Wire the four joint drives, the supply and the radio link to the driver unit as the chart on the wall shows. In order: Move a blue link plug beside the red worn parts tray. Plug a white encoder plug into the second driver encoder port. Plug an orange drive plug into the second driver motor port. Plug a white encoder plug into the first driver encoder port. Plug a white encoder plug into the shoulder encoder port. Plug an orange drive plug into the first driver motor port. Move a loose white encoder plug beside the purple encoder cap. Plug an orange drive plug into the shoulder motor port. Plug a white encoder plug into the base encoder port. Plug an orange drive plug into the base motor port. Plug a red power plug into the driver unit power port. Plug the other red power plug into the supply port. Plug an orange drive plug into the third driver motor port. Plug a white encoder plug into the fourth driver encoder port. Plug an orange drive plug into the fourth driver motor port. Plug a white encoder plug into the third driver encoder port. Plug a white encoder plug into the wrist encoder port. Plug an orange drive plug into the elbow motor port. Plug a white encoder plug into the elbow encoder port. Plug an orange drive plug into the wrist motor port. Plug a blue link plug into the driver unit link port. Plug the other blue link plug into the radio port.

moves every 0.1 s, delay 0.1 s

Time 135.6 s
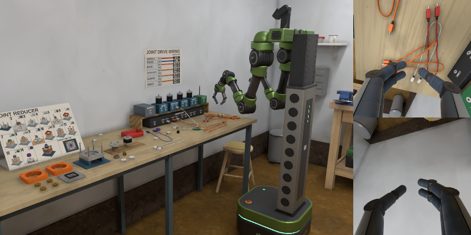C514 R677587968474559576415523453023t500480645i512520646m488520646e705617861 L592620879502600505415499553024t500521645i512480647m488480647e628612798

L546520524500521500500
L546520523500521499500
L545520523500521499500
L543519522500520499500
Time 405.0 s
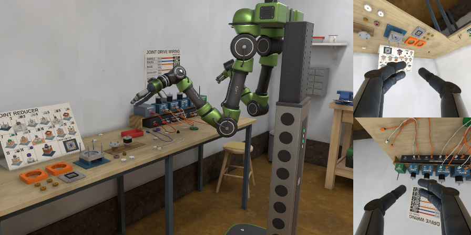C514 R583567823463559571423524440024t500479646i512520646m488520646e626598722 L452567613420560501481477405025t500521645i512479646m488480646e562598619

B502564474
B502561476
B502558477
B502554478
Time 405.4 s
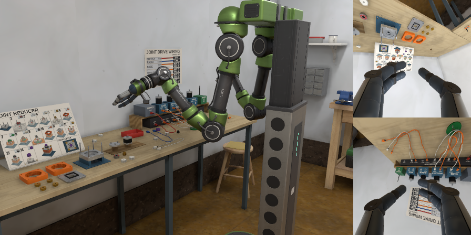C514 R580567800469559574418524447024t500479646i512520646m488520646e616598698 L432567602420560508473477407025t500521645i512479646m488480646e543598601

B502549480
B501544482
B501539484
B501534486
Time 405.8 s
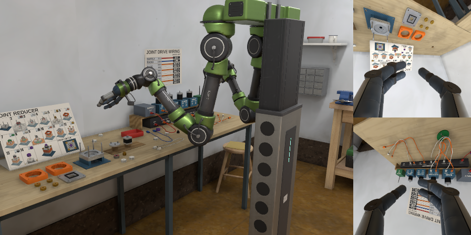C514 R577567785474559576415524452024t500479646i512520646m488520646e606598681 L417567596421560513467477408025t500521645i512479646m488480646e528598588

B501528489
B500522491
B500516493
B500509496
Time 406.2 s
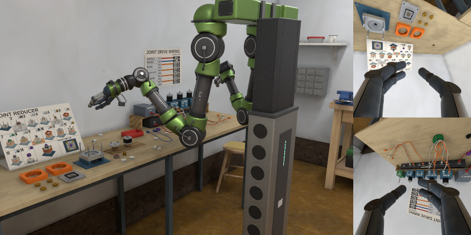C514 R575567777476559577414524455024t500479646i512520646m488520646e600598671 L409567593422560516464477410025t500521645i512479646m488480646e519598580

hold
hold
hold
hold
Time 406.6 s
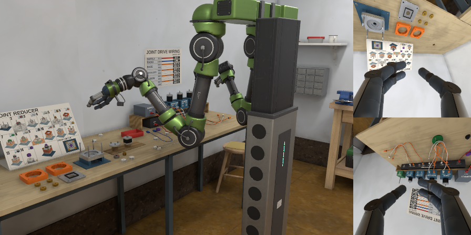C514 R575567776477559577414524455024t500479646i512520646m488520646e599598669 L408567593422560516464477410025t500521645i512479646m488480646e517598579

hold
R499499497
R492503491
R484508484500499499500
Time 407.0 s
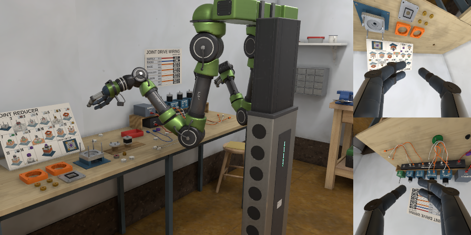C514 R575567776477559577414524455024t500479646i512520646m488520646e599598669 L408567593422560516464477410025t500521645i512479646m488480646e517598579

R475513476499493496500
R469516470497487493500
R466517467496482491500
R465517467496481490500
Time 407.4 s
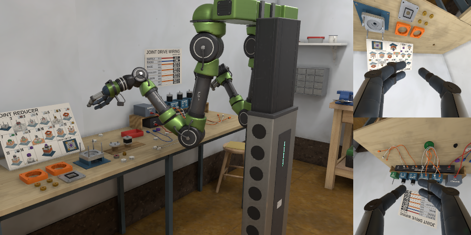C514 R565572767473562573420528447024t500479646i512520646m488520646e601598663 L408567593422560516464477410025t500521645i512479646m488480646e517598579

R465517467496480490500
R465517468496480490500
R465517468496480490500
R465517467496480490500
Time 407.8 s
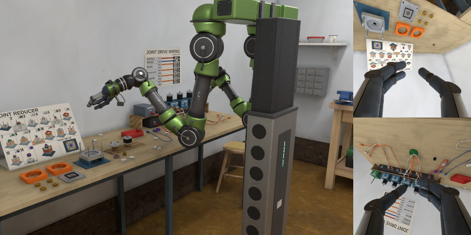C514 R552579755465570562440534428024t500479646i512520646m488520646e605599657 L408567593422560516464477410025t500521645i512479646m488480646e517598579

R465518467496480489500
R465518467496480490500
R465519468496480490500
R466520468496480490500
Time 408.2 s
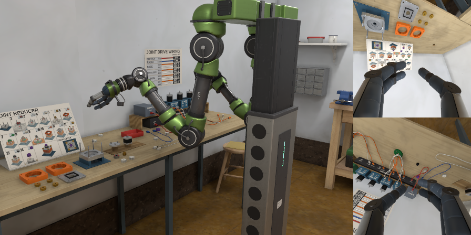C514 R538585743461578549464537414024t500479646i512520646m488520646e607599655 L408567593422560516464477410025t500521645i512479646m488480646e517598579

R466521469496480490500
R466522469496480490500
R467524470496481490500
R467525470495481490500
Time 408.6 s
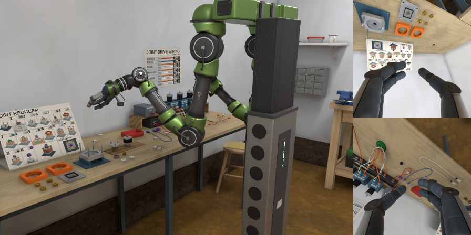C514 R525594732462585536491535407024t500479646i512520646m488520646e606599655 L408567593422560516464477410025t500521645i512479646m488480646e517598579

R467526470495480490500
R468527471496480490500
R468528471496480490500
R468528471496481490500
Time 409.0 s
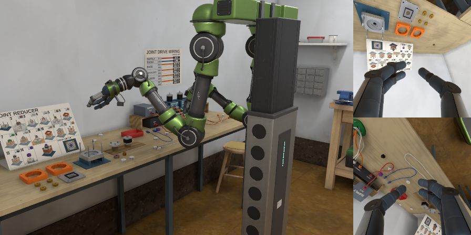C514 R513604721467592522519530406024t500479646i512520646m488520646e603599657 L408567593422560516464477410025t500521645i512479646m488480646e517598579

R468528471496481489500
R469528471496480490500
R469528471496480490500
R468528471496480490500
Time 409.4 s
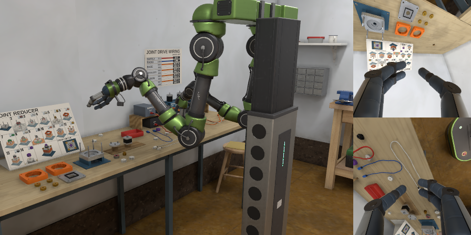C514 R501615710476596511545521413024t500479646i512520646m488520646e597598659 L408567593422560516464477410025t500521645i512479646m488480646e517598579

R468529471496481490500
R468529472495481490500
R468528472495481490500
R469527473496482491500
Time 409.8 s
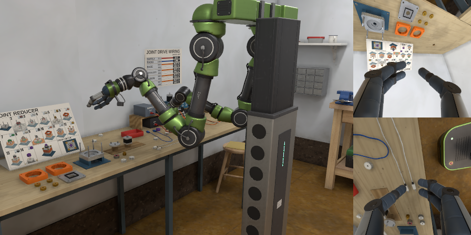C514 R489626700488599501567509426024t500479646i512520646m488520646e588597661 L408567593422560516464477410025t500521645i512479646m488480646e517598579

R473524475497486493500
R479519479498491496500
R488511487
hold
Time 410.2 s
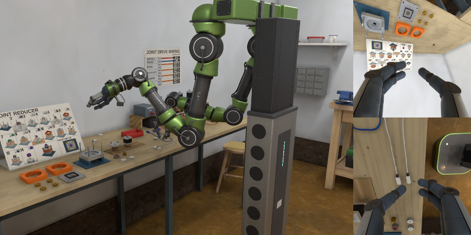C514 R479634691497600496578500438024t500479646i512520646m488520646e579595663 L408567593422560516464477410025t500521645i512479646m488480646e517598579

hold
hold
R501499501500500500500
R500501501
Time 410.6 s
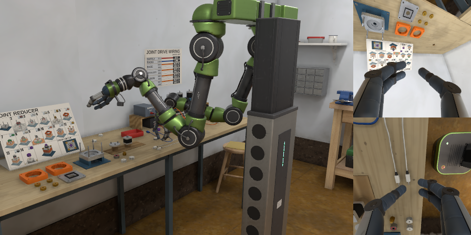C514 R479635690497600496578500438024t500479646i512520646m488520646e578594662 L408567593422560516464477410025t500521645i512479646m488480646e517598579

R499506502
R498514504
R497523506
R496529507500499500500
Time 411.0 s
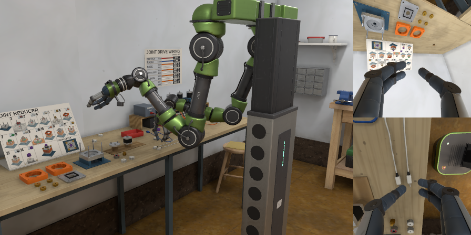C514 R478638691497600496578500438024t500479646i512520646m488520646e577594663 L408567593422560516464477410025t500521645i512479646m488480646e517598579

R497529505
R499524503
R501517501
R502512500
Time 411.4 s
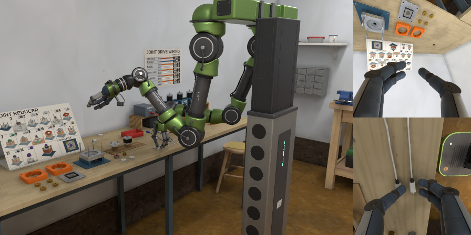C514 R477648693497600496579499439024t500479646i512520646m488520646e576594663 L408567593422560516464477410025t500521645i512479646m488480646e517598579

R502507500
R501504500
R501503500t500499500
hold
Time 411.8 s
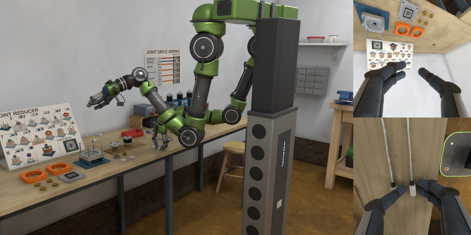C514 R477650693497600496579500439024t500480646i512520646m488520646e576594663 L408567593422560516464477410025t500521645i512479646m488480646e517598579

hold
Rt500505500i500496500m500495500
hold
Rm500495500
Rt500505500i500496500m500495500
